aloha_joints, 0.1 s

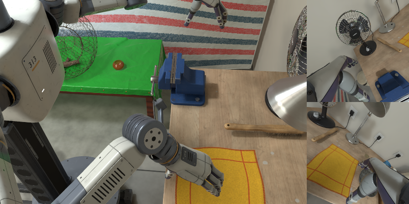R joints 76 57 -66 112 -122 81 -128, 569 -247 578, 1 0 -100, 100 0 1, 96, tips 15 -12 123, 21 106 124, 4 106 125, -13 107 122, -28 104 102. L joints 70 45 -37 104 55 -103 37, 580 269 677, 1 0 -100, -100 0 -1, 96, tips 15 12 123, 21 -106 124, 4 -106 125, -13 -107 122, -28 -104 102. Torso joints 705. Base. Camera 544 -593 1252, -11 65 -75, 99 13 -4
[1.218, 0.794, -0.644, 1.822, 0.969, -1.791, 0.643, 1.00, 0.015, 0.012, 0.123, 0.021, -0.106, 0.124, 0.004, -0.106, 0.125, -0.013, -0.107, 0.122, -0.028, -0.104, 0.102, 1.327, 0.990, -1.156, 1.954, -2.129, 1.413, -2.233, 1.00, 0.015, -0.012, 0.123, 0.021, 0.106, 0.124, 0.004, 0.106, 0.125, -0.013, 0.107, 0.122, -0.028, 0.104, 0.102, 0.705, 0.000, 0.000, 0.000]

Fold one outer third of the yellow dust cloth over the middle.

[1.219, 0.794, -0.643, 1.824, 0.969, -1.792, 0.644, 1.00, 0.015, 0.012, 0.123, 0.021, -0.106, 0.124, 0.004, -0.106, 0.125, -0.013, -0.107, 0.122, -0.028, -0.104, 0.102, 1.326, 0.992, -1.156, 1.955, -2.128, 1.413, -2.233, 1.00, 0.015, -0.012, 0.123, 0.021, 0.106, 0.124, 0.004, 0.106, 0.125, -0.013, 0.107, 0.122, -0.028, 0.104, 0.102, 0.705, 0.028, 0.001, -0.001]
